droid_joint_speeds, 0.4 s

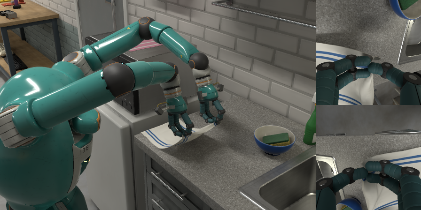R joints 129 22 -100 81 -78 82 125, 491 41 115, 28 -25 -93, -66 65 -38, 0, tips 0 -9 129, 12 3 130, -12 3 130. L joints 119 62 -107 89 -66 49 0, 597 152 114, 31 -29 -91, 65 -63 42, 0, tips 0 8 129, 12 -5 130, -12 -3 130. Torso joints 468. Camera 600 -1042 805, -16 87 -46, 99 17 -2

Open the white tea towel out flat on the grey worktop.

[-0.29, 0.07, -0.22, -0.14, -0.25, -0.20, -0.20, 1.00, 0.000, 0.000, 0.000, 0.000, 0.000, 0.000, 0.000, 0.000, 0.000, -0.32, -0.58, 0.10, -0.70, 0.05, -0.08, -0.16, 1.00, 0.000, 0.000, 0.000, 0.000, 0.000, 0.000, 0.000, 0.000, 0.000, 0.000]
